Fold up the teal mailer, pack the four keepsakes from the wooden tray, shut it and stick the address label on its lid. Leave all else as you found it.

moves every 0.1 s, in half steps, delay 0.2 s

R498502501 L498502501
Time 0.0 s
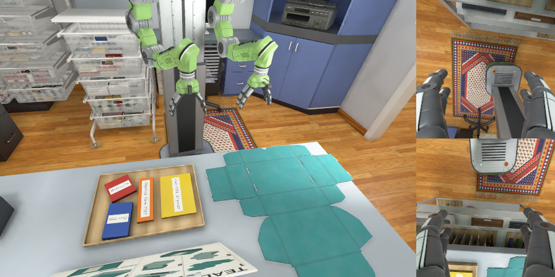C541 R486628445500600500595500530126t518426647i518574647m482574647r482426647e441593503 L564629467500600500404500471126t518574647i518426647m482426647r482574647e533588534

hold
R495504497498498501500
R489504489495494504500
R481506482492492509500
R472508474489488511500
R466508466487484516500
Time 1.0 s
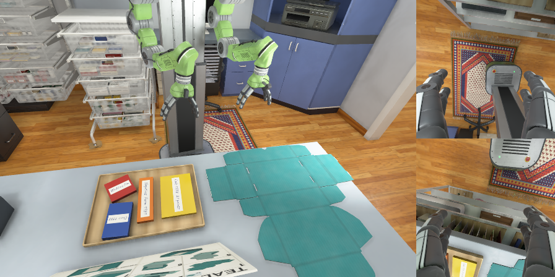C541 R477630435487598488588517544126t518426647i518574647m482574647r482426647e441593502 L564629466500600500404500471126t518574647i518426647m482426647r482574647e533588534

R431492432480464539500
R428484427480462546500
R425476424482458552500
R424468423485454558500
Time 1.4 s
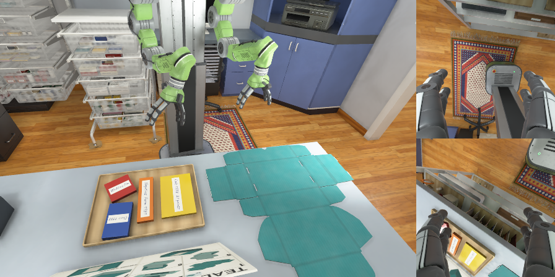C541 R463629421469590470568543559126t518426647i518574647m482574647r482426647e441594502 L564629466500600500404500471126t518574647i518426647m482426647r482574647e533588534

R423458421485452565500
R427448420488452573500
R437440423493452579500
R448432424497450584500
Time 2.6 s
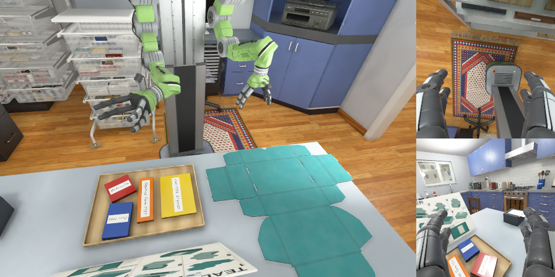C541 R439592374451497413413500549126t518426647i518574647m482574647r482426647e441598500 L564629466500600500404500471126t518574647i518426647m482426647r482574647e533587534

R576522463520462629500
R572552469523464632500
R556584474526466637500
R534604478525468635500
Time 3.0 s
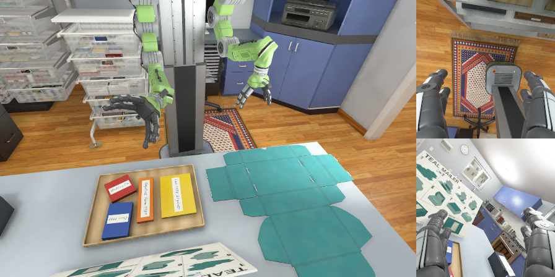C541 R452590365482482403433430525126t518426647i518574647m482574647r482426647e440598499 L564629466500600500404500471126t518574647i518426647m482426647r482574647e533587534

R509612485522470628500
R492610493517470616500e491514489
R485606504511466608500e492500486
R491602512505456610500e491490482
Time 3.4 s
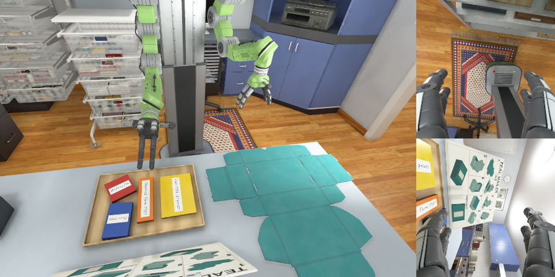C541 R460612360516502401526403503126t518426647i518574647m482574647r482426647e439600497 L564629466500600500404500471126t518574647i518426647m482426647r482574647e533587534

R505596516501444608500e492492473
R528570513497434596500e493486459
R554550514496428585500e495482448
R570530511496424572500e500476439 Le500506497
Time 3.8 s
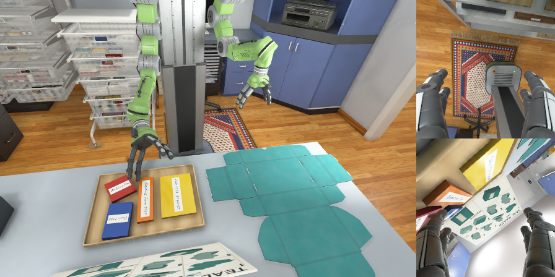C541 R461632362537525411582446519126t518426647i518574647m482574647r482426647e437600494 L564629466500600500404500471126t518574647i518426647m482426647r482574647e533587534

R570520514498426565500
R558516518501428563500
R539512520504434560500
R519512524505438558500
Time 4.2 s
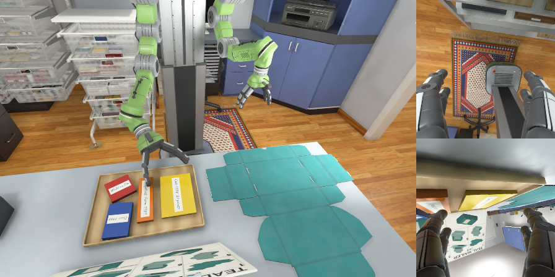C541 R475638365560547436576490564126t518426647i518574647m482574647r482426647e437597483 L564629466500600500404500471126t518574647i518426647m482426647r482574647e533588534

R501510524506440556500
R487504523506444553500
R476498519508450552500e510470449
R468496518508454549500e511472453
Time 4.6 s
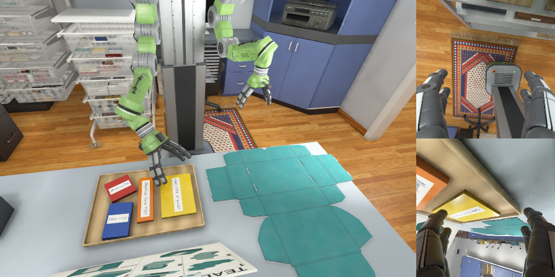C541 R478641370558573464541512590126t518426647i518574647m482574647r482426647e438591471 L564629466500600500404500471126t518574647i518426647m482426647r482574647e533588534

R463488514507458548500e512470457
R459482512509462544500e512466460
R455480510509466541500e512468463
R455476507508470537500e510470467
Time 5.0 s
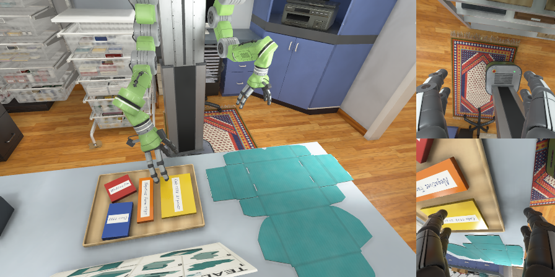C541 R470640374538591483505516599126t518426647i518574647m482574647r482426647e440585462 L564629466500600500404500471126t518574647i518426647m482426647r482574647e533588534

R458474505508474532500e511472471
R462474504506478531500e510476474
R465476504505482526500e510478480
R471478505506484521500e508480481
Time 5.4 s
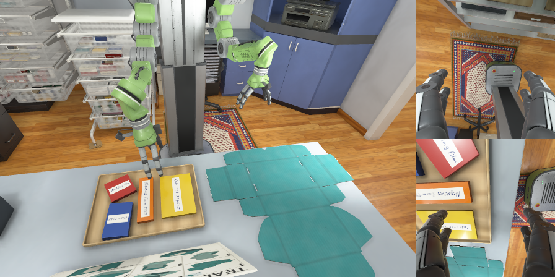C541 R461636376517598495481509598126t518426647i518574647m482574647r482426647e442580456 L564629466500600500404500471126t518574647i518426647m482426647r482574647e533588534

R477480503505488516500e508484484
R481486502503492513500e506488488
R488490501502494509500e505490491
R494496502502496506500e504492492
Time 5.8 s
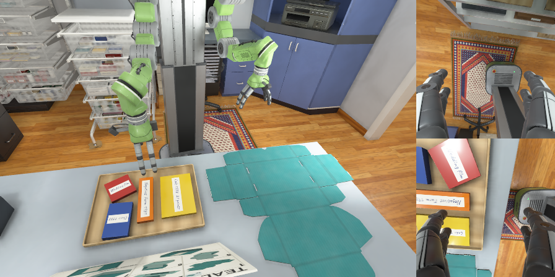C541 R455631376503600499470502595126t518426647i518574647m482574647r482426647e443576453 L564629466500600500404500471126t518574647i518426647m482426647r482574647e533588534

hold
hold
hold
hold
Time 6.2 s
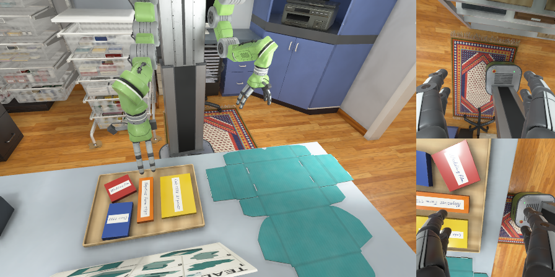C541 R453630376500600501468499595126t518426647i518574647m482574647r482426647e444575452 L564629466500600500404500471126t518574647i518426647m482426647r482574647e533588534

R500500503
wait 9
B501502499
B504509498
B509519496
R505500503 B515529493
B520538490
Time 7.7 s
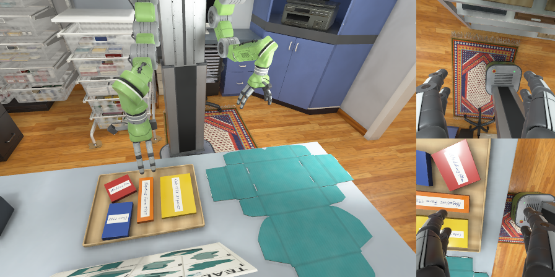C541 R454630376500600501468500595126t518426647i518574647m482574647r482426647e445575452 L565629466501600500404501471126t518574647i518426647m482426647r482574647e534588533

B524547488
B527554487
B530558486
B531561485
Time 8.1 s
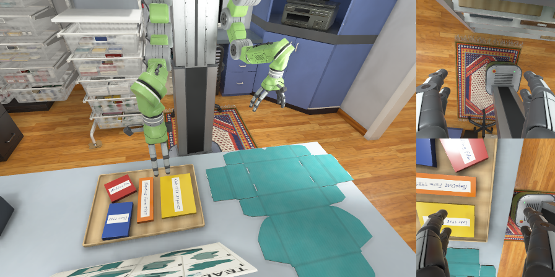C541 R469630374500600501471499596126t518426647i518574647m482574647r482426647e459575450 L582629460500600500404500474126t518574647i518426647m482426647r482574647e551588529

B532563484
B532562484
B531560485
B529557486
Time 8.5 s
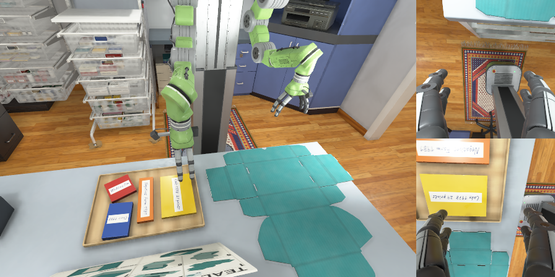C541 R489630369500600501475499597126t518426647i518574647m482574647r482426647e482575447 L606629451500600500402500478126t518574647i518426647m482426647r482574647e577588521

B526552487
B523545489
B518537491
B514528493
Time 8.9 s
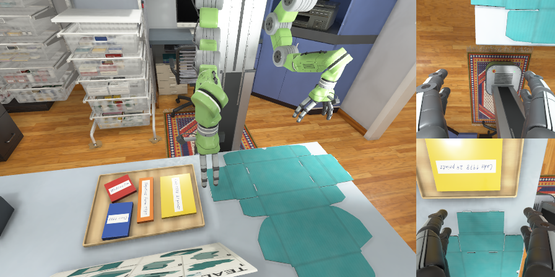C541 R508630364499600501479499598126t518426647i518574647m482574647r482426647e505575442 L628629441500600500402500482126t518574647i518426647m482426647r482574647e602588512

B509518496
hold
hold
R494502502
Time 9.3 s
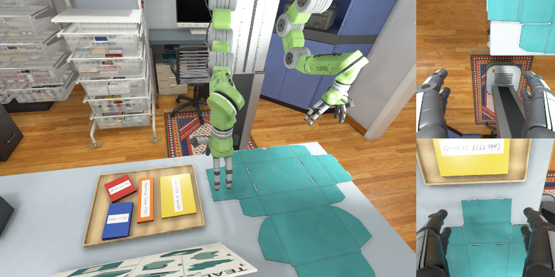C541 R516630362500600501481499598126t518426647i518574647m482574647r482426647e516575439 L638629437500600500401500484126t518574647i518426647m482426647r482574647e615588508

hold
hold
hold
hold
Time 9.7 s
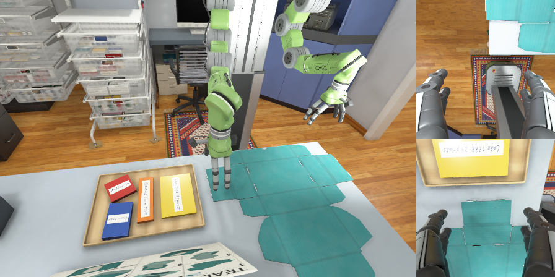C541 R515630362500600501481499598126t518426647i518574647m482574647r482426647e516575439 L637629437500600500401500484126t518574647i518426647m482426647r482574647e616588508

hold
hold
L498500504
hold
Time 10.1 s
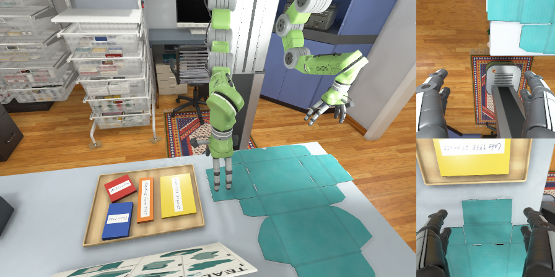C541 R516630362500600501481499598126t518426647i518574647m482574647r482426647e516575439 L638629436500600500401500484126t518574647i518426647m482426647r482574647e616588507

R500506503 L500506503
R501518502e500516497 L500520500e502516496
R501534502e500532497 L500536500e502532496
R501544502e500540497 L501546502e500542497
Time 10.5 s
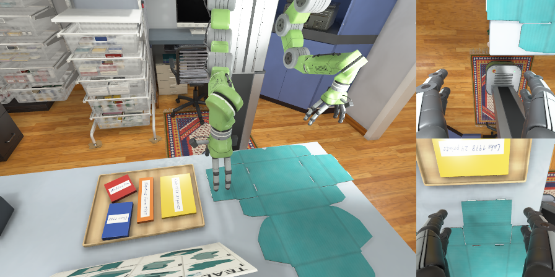C541 R516631362500600501481499598126t518426647i518574647m482574647r482426647e516576439 L637629437500600500401500483126t518574647i518426647m482426647r482574647e616588508

R500538500e500536497 L501540502e500538497
R500526503e500526497 L500528503e500526497
hold
L500502503
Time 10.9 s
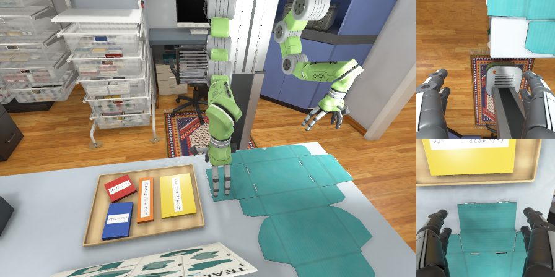C541 R516638362500600501481499598126t518426647i518574647m482574647r482426647e516583439 L637637436500600500401500484126t518574647i518426647m482426647r482574647e616596507

hold
hold
hold
Rt500499499i500501499m500501499r500499499
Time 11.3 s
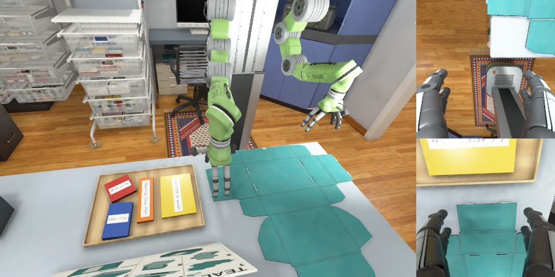C541 R516640362500600501481499598126t518426647i518574647m482574647r482426647e516585439 L637638437500600500401500484126t518574647i518426647m482426647r482574647e616597507

Rt500492496i500508496m500508496r500492496
Rt500482489i500518490m500518490r500482490
Rt500477484i500524485m500524485r500476485
Rt500481485i500521486m500521486r500479486
Ri500513490m500513490r500487490
hold
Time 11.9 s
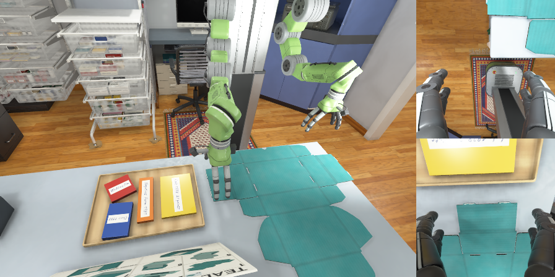C541 R516640362500600501481499598126t518414640i518585641m482585641r482415641e516585439 L637638436500600500401500484126t518574647i518426647m482426647r482574647e616597507

hold
hold
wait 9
R513518507t500505504i500495503m500495503r500505503 L495502494500516500500
R528534513500498500500i500494504m500494504r500506504 L489502486500532500500t500498500i500502500m500502500r500498500e503494488
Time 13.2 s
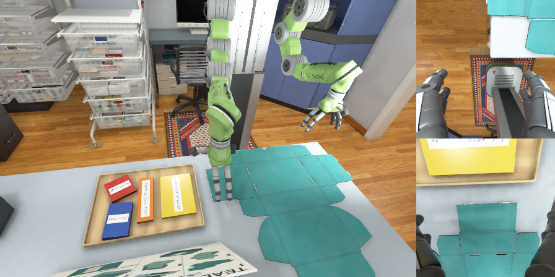C541 R516640362500600501481499598126t518399627i518601629m482601629r482399629e516585439 L637638436500600500401500484126t518574647i518426647m482426647r482574647e616597507

R534544514i500494503m500494503r500506503 L486504483500540500500t500496501i500506502m500506502r500494502
R529540511t500505504i500494503m500494503r500506503 L486504483500540500500t500498500i500502500m500502500r500498500
R518536506t500504503i500497502m500497502r500502502 L486504483498538501500t500497501i500504501m500504501r500496501
R511530504t500506505i500494504m500494504r500506504 L485500481498538501500t500499499i500500499m500500499r500500499
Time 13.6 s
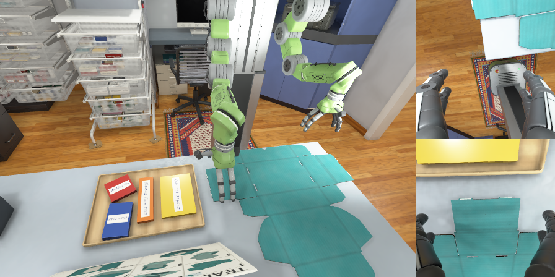C541 R520645364500600501480499598126t518403631i518596633m482596633r482404633e518587440 L636638434500600500400500501126t518572647i518428647m482428647r482572647e616597505

R507524502 L484502482500540500500t500498501i500502501m500502501r500498501
R508520504t500507505i500494504m500494504r500506504 L484504482500540500500t500495501i500508502m500508502r500492502
R511510504i500495504m500495504r500505504 L486504483500540500500t500499500i500501500m500501500r500499500
R515504506t500507505i500493505m500493505r500507505 L486504483500538500500t500497500i500505501m500505501r500495501
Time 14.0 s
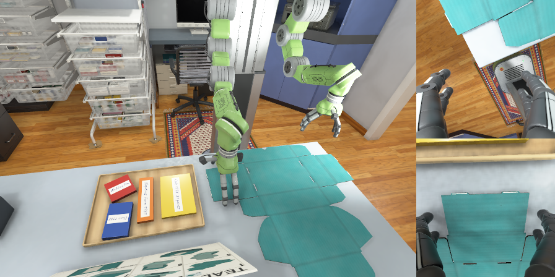C541 R523651364500600501480499598126t518409636i518589637m482589637r482410637e520589441 L633639430500600500404500529123t518570647i518431647m482431647r482569647e617598502

Rt500511507i500489507m500489507r500511507e504502499 L488502481498538501500t500500499i500498498m500498498r500502498e500492484
R504506505t500503501i500495502m500494502r500507503 L488502481498536501500t500498500i500502500m500502500r500498500
Rt500506502i500490504m500490504r500511504 L493500491500524500500t500501499i500497498m500497498r500503498
Rm500491504r500510504 Li500498499m500498499r500502499
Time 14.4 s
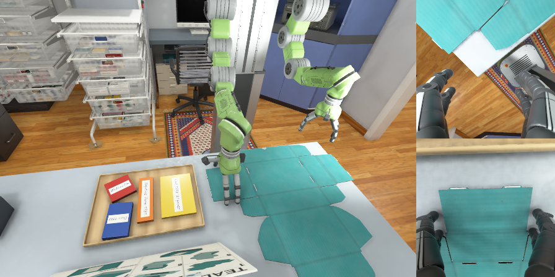C541 R525652365500600500480500598126t519416641i518584641m482585641r482415641e520590442 L630639426500600500416500555114t518566648i518436648m482436648r482564648e617598499

R500510503
L500502500
R502512506 L499502498498502501500
R506512513 L493502491500516500500
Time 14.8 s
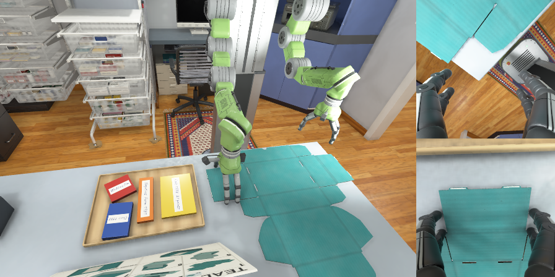C541 R525651364500600500480500598126t519419642i518581642m482583642r482419642e520590441 L629639424500600500423500563117t518567647i518433647m482433647r482567647e617597497

R512510521 L488504484500530500500t500498500i500502500m500502500r500498500
R520512532t500503502i500494503m500492503r500509504 L484504480500538500500t500495501i500505501m500505501r500495501
R528514542i500495503 L484504480500540500500t500498500i500501500m500501500r500499500
R533514548t500505503i500492504m500491504r500511505 L485502481499540498500t500497501i500503501m500503501r500497501
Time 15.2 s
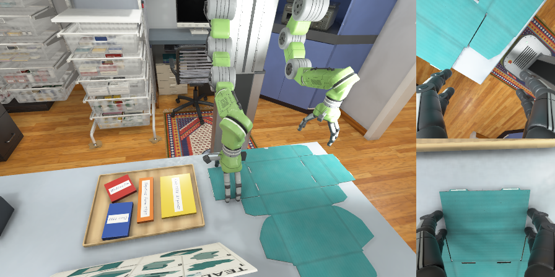C541 R527651366500600500480500598126t519421642i518578643m482579643r482420643e521590443 L627639422500600500432500574115t518566647i518434647m482434647r482566647e617598496

R534514552m500492504 L485502481498538501500t500496501i500506501m500506501r500494501
R532516554i500493503 L485504481498538501500t500500499i500499500m500499500r500501500
R528516549 L485506481500540500500t500499500i500504500m500504500r500496500
R524518540 L485504481500540500500t500501499i500498499m500498499r500502499
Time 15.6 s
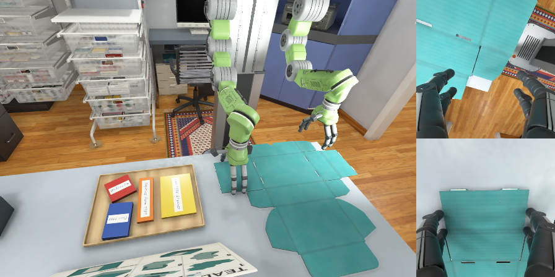C541 R533651375499600500480500598126t519422644i518576645m482577644r482421643e523593450 L624639417500600500456500590106t518561648i518439648m482439648r482561648e616598492

R518518529 L488502481500536500500t500498500i500502500m500502500r500498500
R510518520 L493504488500522500500t500500499i500498499m500498499r500502499
R506518513 Lt500501500
L498502501498502501500
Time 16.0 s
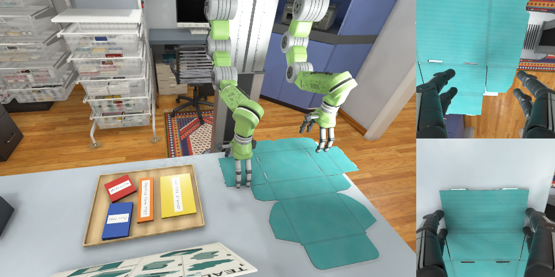C541 R537651380500600500480500598126t519422644i518576645m482577645r482421644e524595456 L621640413500600500481500598106t518561647i518439647m482439647r482561647e616599488

hold
hold
hold
hold
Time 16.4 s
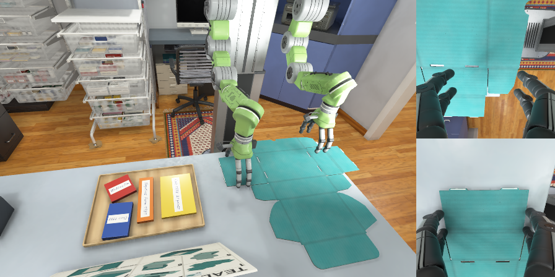C541 R537651381500600500480500598126t519422644i518576645m482577645r482421644e524596456 L621640413500600500483500599108t518562647i518438647m482438647r482562647e616599487

L501502502
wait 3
R496518508 L492506486500524500500t500497500i500503500m500503500r500497500
R492518509 L482508474500550500500t500493500i500508501m500508501r500492501
R486518508 L476508466500562500500t500496500i500503500m500503500r500497500
R483518508500500500500t500503501i500496502m500495502r500508503 L476506466499562498500t500497501i500504501m500504501r500496501
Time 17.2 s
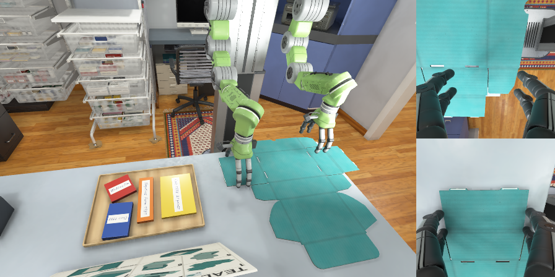C541 R537651381500600500480500598126t519422644i518576645m482577645r482421644e524596456 L621640413500600500484500599108t518562647i518438647m482438647r482562647e616599487

R486516508t500501500i500498500m500498500r500503501 L473508465499562498500t500502500i500500499m500500499r500500499e494508467
R489514506t500499500i500501500m500501500r500499500 L471508467500562500500t500498499i500503499m500503499r500497499
R494510505t500499499m500501499r500498499 L473508465500562500500t500497499
R495502504t500498499i500502500m500502499 L475502461498562501500t500497500i500504500m500504500r500496500
